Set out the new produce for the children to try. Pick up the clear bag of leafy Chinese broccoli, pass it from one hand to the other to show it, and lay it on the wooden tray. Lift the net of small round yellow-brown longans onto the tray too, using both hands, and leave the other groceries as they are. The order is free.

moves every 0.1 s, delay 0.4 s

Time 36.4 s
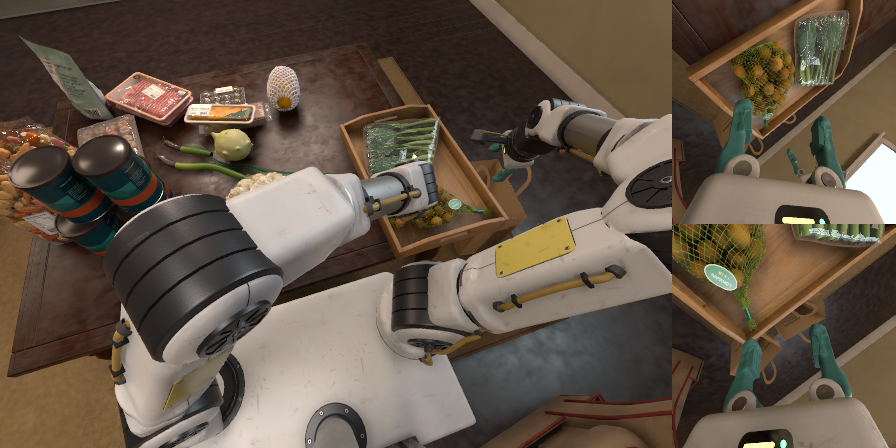C561 R589642366503594535496465594055e567557284 L535634345519579558525439575066e473555271

hold
hold
hold
hold
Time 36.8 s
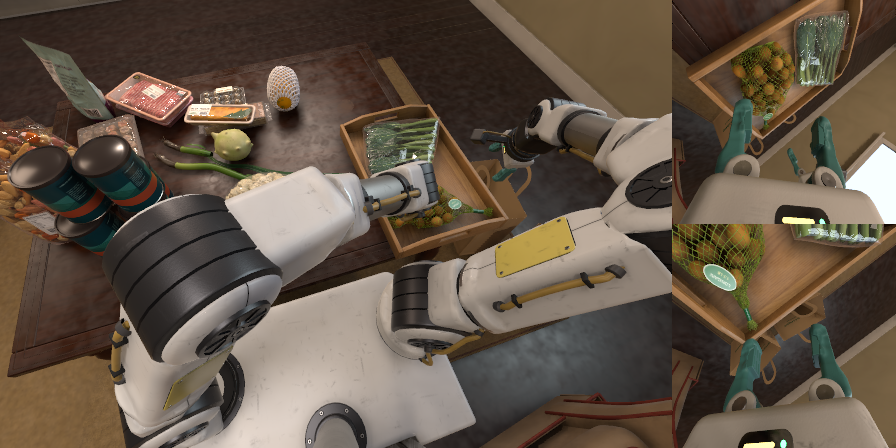C561 R589642366503594535496465594055e567557284 L535634345519579558525439575066e473555271

hold
hold
hold
hold
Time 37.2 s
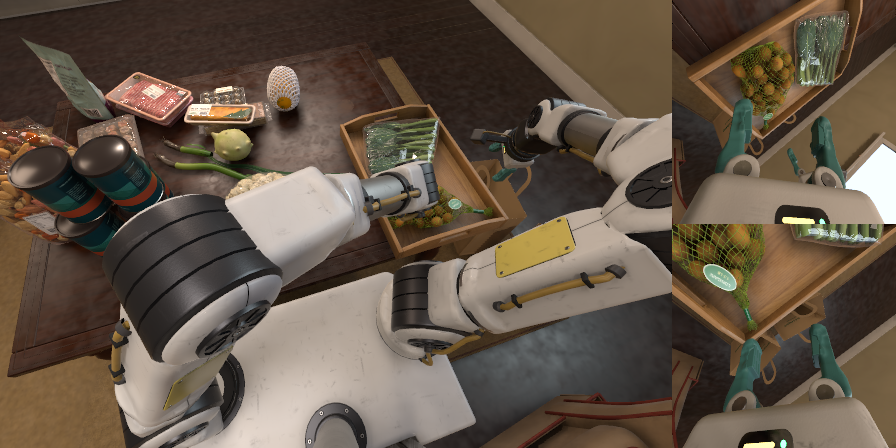C561 R589642366503594535496465594055e567557284 L535634345519579558525439575066e473555271

done
